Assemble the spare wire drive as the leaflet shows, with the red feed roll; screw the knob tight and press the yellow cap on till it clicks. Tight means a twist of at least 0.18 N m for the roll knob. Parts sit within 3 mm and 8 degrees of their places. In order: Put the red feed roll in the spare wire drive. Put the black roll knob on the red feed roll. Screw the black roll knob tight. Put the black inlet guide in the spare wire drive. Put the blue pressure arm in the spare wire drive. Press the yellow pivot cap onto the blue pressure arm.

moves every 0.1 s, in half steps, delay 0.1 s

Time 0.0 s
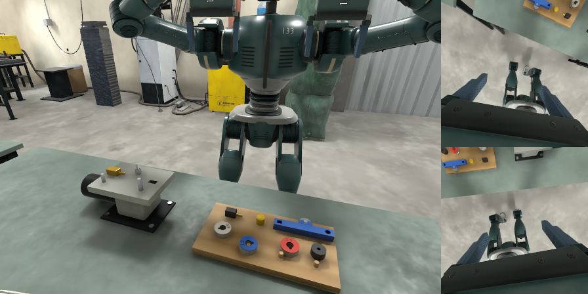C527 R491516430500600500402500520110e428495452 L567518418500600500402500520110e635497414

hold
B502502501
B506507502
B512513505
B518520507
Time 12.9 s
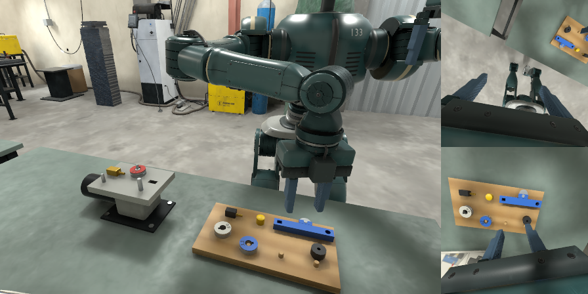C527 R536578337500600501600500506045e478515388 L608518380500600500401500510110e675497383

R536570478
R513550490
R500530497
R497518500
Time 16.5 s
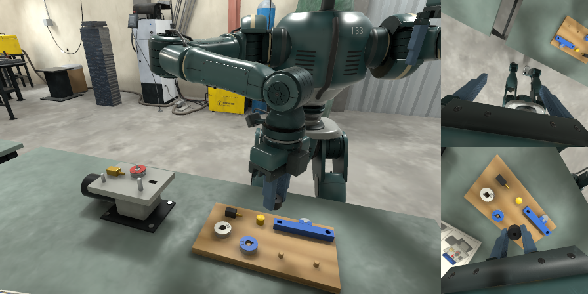C527 R520577344500600501573500568026e467514396 L608518380500600500401500510110e676497383

R409468539501412498500
R396468544501398498500
R398472542502394501500
R399474544502394501500
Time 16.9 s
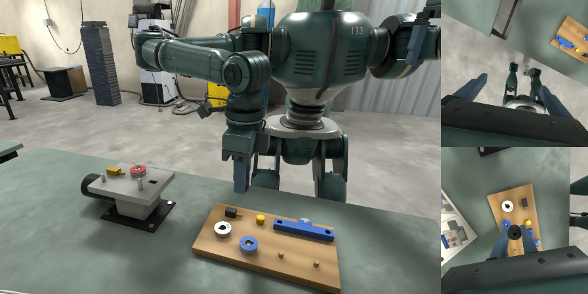C527 R503571351500600500525500597026e454513409 L608518380500600500401500510110e676497383

R399474547502394501500
R395476548500394500500
R390480549500396500500
R385484548502400501500
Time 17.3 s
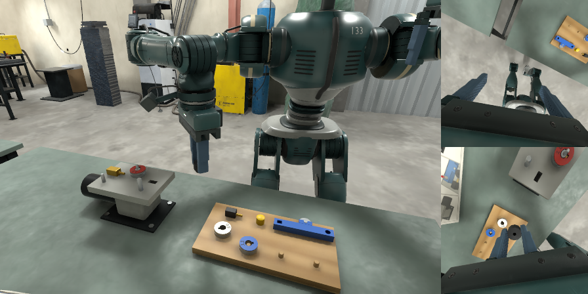C527 R482566361500600500451500587026e445512426 L608518380500600500401500510110e676497383

R385488545502406501500
R387500546502418501500
R392512546500432500500
R417526538500460500500
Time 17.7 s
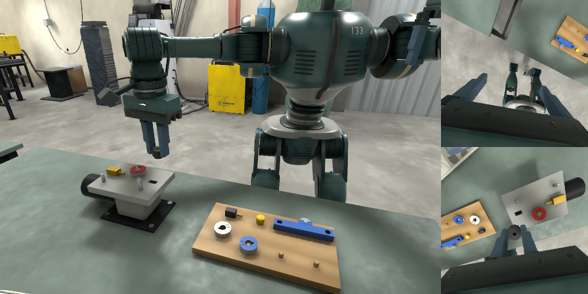C527 R459563371500600500408500539026e440513443 L608518380500600500401500510110e676497383

R447532524
R475530511
R492518504
R500510500
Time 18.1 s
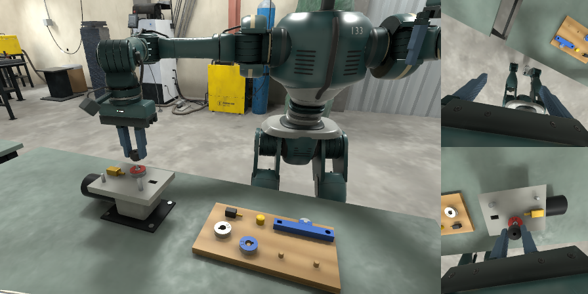C527 R446569376500600500403500523026e439515451 L608518380500600500401500510110e676497383

hold
R501502498500498500500
hold
hold
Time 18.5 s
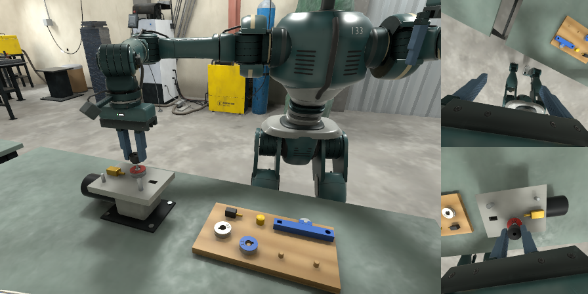C527 R446570376500600500403500522026e439515451 L608518380500600500401500510110e676497383

R500508500
R500516500
R500520500
R501520498500508500500
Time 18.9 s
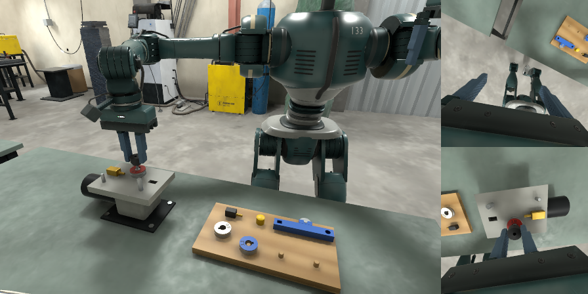C527 R446572376500600500402500522026e439515451 L608518380500600500401500510110e676497383

R500514500500550500500
R500506500500594500500
R501506498500618500500
R501506498500624500500
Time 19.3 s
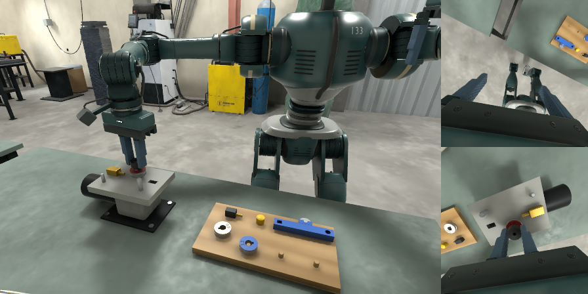C527 R446574376500600500415500552026e439515451 L608518380500600500401500510110e675497383

R500506500500626500500
R500504500500626500500
R500504500500624500500
R500504500500624500500
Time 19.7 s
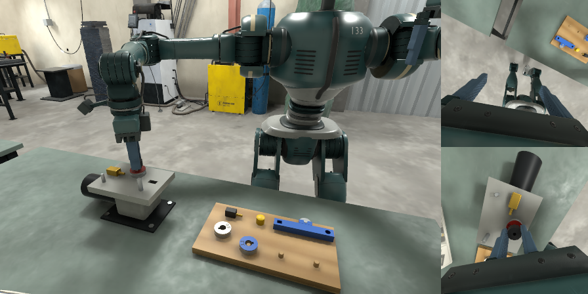C527 R446574376500600500486500599026e439516451 L608518380500600500401500510110e676497383

R500504500500624500500
R500504500500626500500
R500504500500626500500
R500504500500626500500e500494500 Le499500502
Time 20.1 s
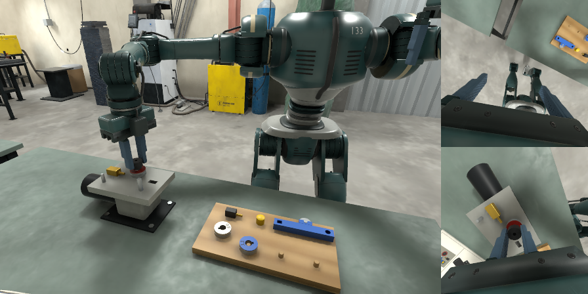C527 R445574376500600500568500574026e439516451 L608518380500600500401500510110e676497383

R500504500500624500500
R500504500500626500500
R500504500500626500500
R500504500500624500500
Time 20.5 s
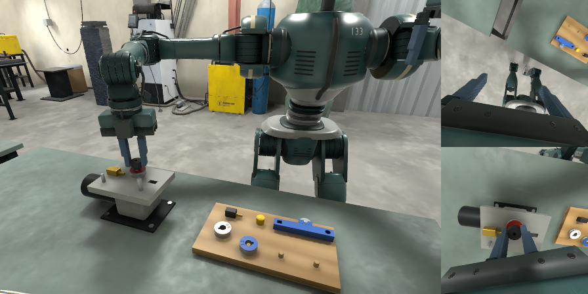C527 R445574377500600500600500494026e439515451 L608518380500600500401500510110e676497383

R500504500500624500500
R500504500500624500500
R500504500500624500500
R500504500500626500500
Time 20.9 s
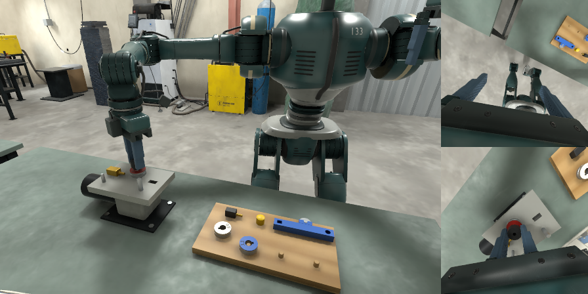C527 R446574377500600500559500419026e439516452 L608518380500600500401500510110e676497383

R500504500500626500500
R500504500500626500500
R500504500500624500500
R500504500500616500500
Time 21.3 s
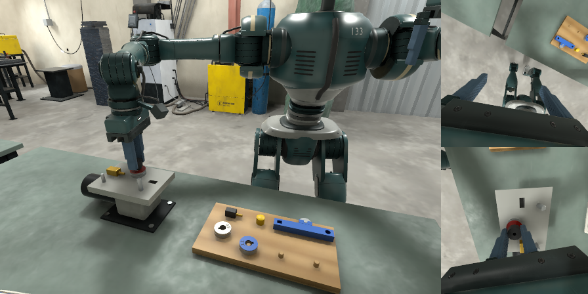C527 R446574377500600500474500403026e439516451 L608518380500600500401500510110e675497383

R500504500500576500500
hold
R500504500500506500500
hold
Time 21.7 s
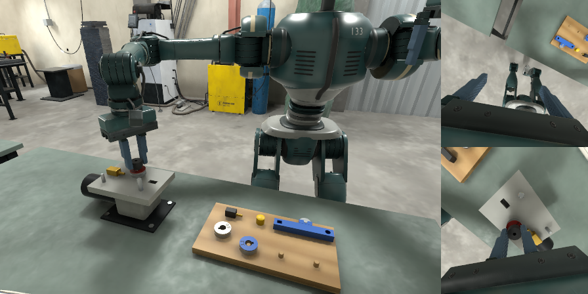C527 R446574377500600500427500431026e439516451 L608518380500600500401500510110e675497383

hold
R500504500500500500515
R500504500500500500509
hold
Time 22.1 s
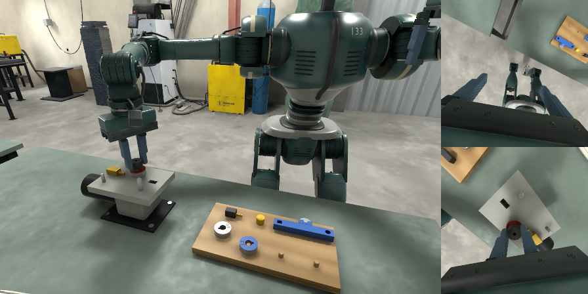C527 R446575377500600500427500432030e439516451 L608518380500600500401500510110e676497383

hold
R500500500500492500500
R500500500500452500500
R500500500500408500500
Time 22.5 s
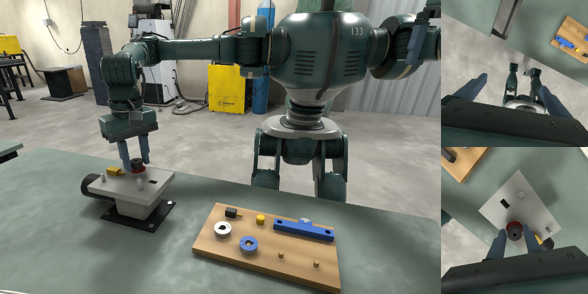C527 R446575377500600500428500430035e439516451 L608518380500600500401500510110e676497383

R500498500500382500500
R500498500500378500500
R500500500500378500500
R500502500500378500500
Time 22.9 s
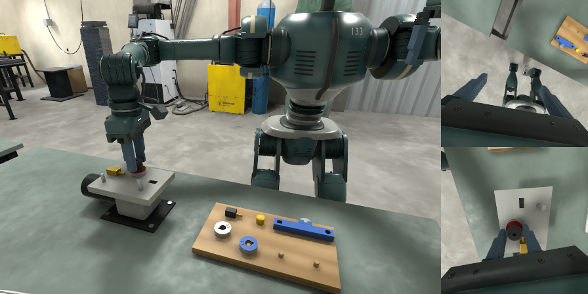C527 R446575377500600500495500400035e439516451 L608518380500600500401500510110e675497383

R500500500500378500500
R500500500500378500500
R500500500500378500500
R502500501500378500500
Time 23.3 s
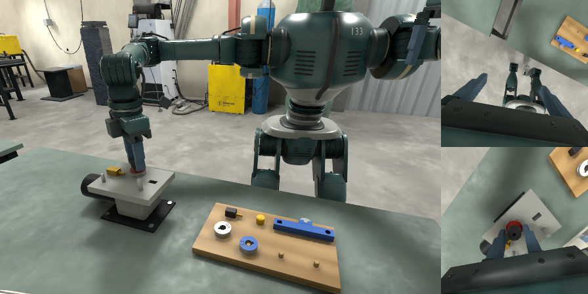C527 R446575377500600500573500432035e439517451 L608518380500600500401500510110e675497383

R500498500500378500500
R499500502500378500500
R499500502500378500500
R500500500500378500500
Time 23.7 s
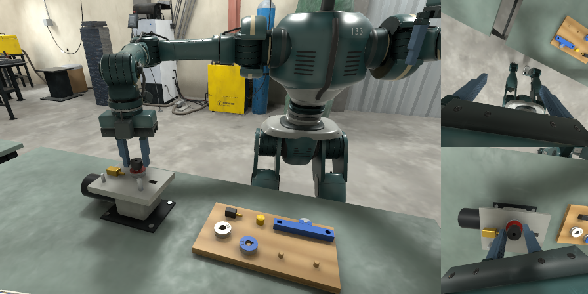C527 R445575377500600500599500512035e439517451 L608518380500600500401500510110e675497383

R500500500500378500500
R500500500500378500500
R500500500500378500500e500492500 Le500502500
R500498500500378500500
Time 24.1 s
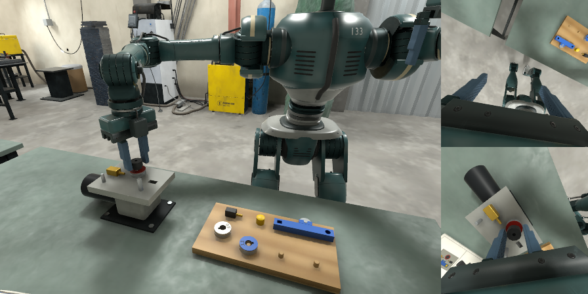C527 R446575377500600500555500584035e439517452 L608518380500600500401500510110e675497383

R498498499500378500500
R500502500500378500500
R500500500500378500500
R500498500500378500500
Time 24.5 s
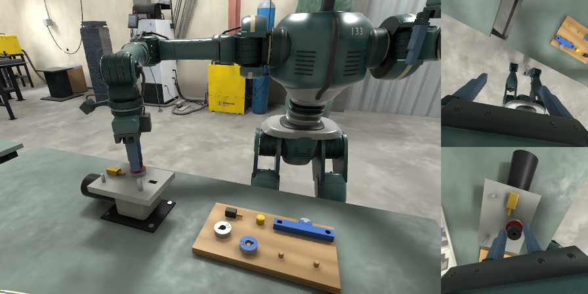C527 R446575376500600500471500596035e439516452 L608518380500600500401500510110e675497383

R500498500500378500500
R500500500502386501465
R500502500502426501500
R500500500500470500500
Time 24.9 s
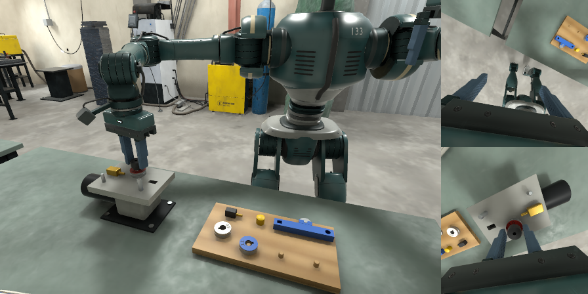C527 R446574377500600500409500541032e439516452 L608518380500600500401500510110e675497383

hold
R500500500500508500500
R500500500500548500500
R500500500500594500500
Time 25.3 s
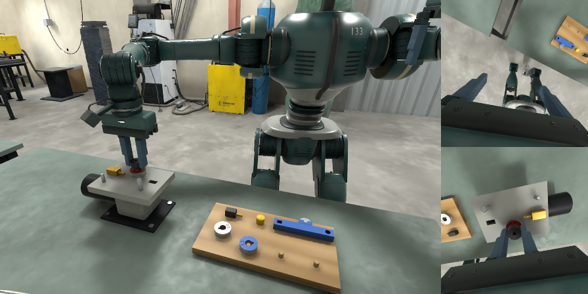C527 R446574377500600500405500530026e439516452 L608518380500600500401500510110e675497383

R500500500500618500500
R500500500500622500500
R500500500500622500500
R500500500500622500500
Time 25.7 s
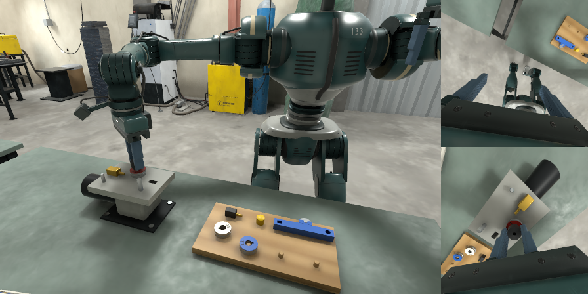C527 R446574376500600500451500587026e439517451 L608518380500600500401500510110e675497383

R500500500500622500500
R500500500500622500500
R500502500500622500500
R500502500500622500500
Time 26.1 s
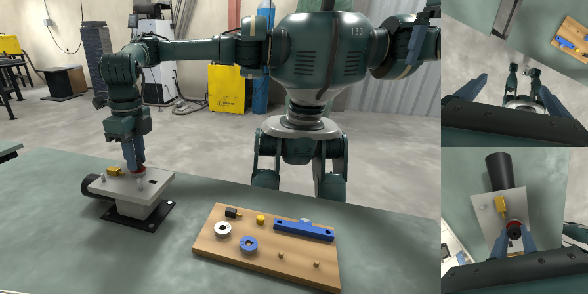C527 R446575376500600500535500594026e439517451 L608518380500600500401500510110e675497383

R500502500500622500500e500492500 Le500502500
R500502500500622500500
R500502500500624500500
R500502500500624500500
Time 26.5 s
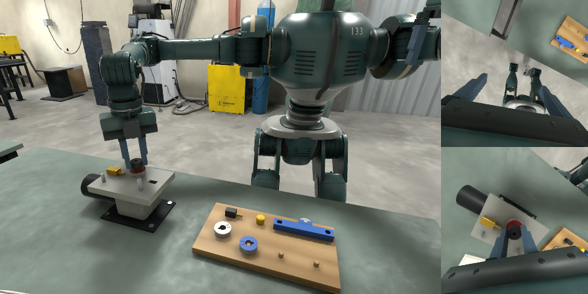C527 R445575376500600500594500534026e439516451 L608518380500600500401500510110e675497383

R500502500500622500500
R500502500500622500500
R500502500500622500500
R500502500500622500500
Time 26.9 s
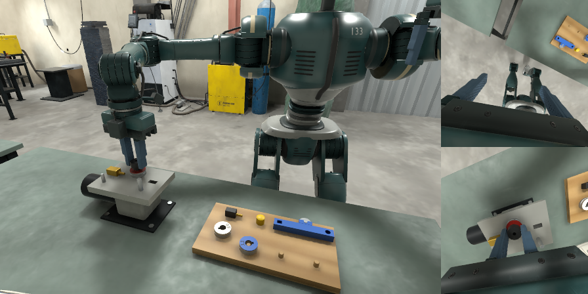C527 R445575377501600500586500449026e439516451 L608518380500600500401500510110e675497382

R502502501500622500500
R502502501500622500500
R502502501500622500500
R500502500500622500500
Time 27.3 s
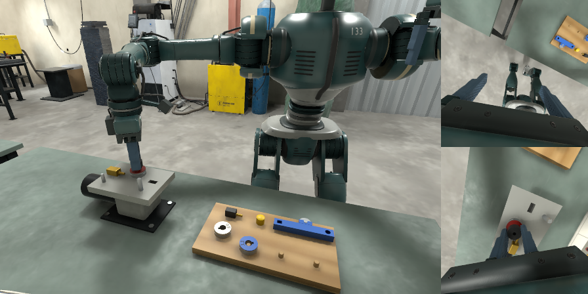C527 R445575377500600500517499401026e439516452 L608518380500600500401500510110e675497382

R500502500500622500500
R500502500500614500500
R500502500500574500500
R500502500500530500500
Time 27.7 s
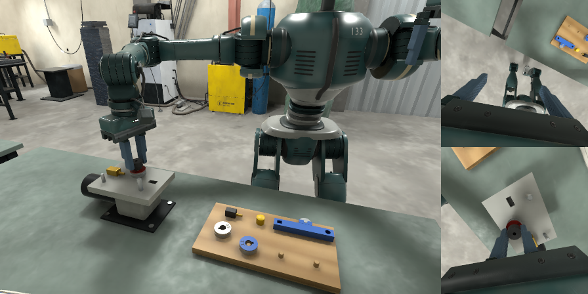C527 R446575377500600500437499423026e439517452 L608518380500600500401500510110e675497382

hold
hold
R500502500500498500515
R500502500500498500508
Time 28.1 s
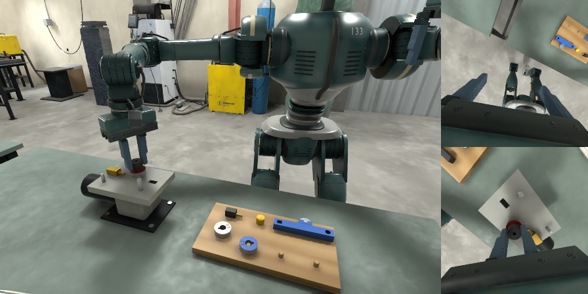C527 R446575377500600500427499432026e439517452 L608518380500600500401500510110e675497382

hold
hold
R500500500500492500500
R500500500500452500500
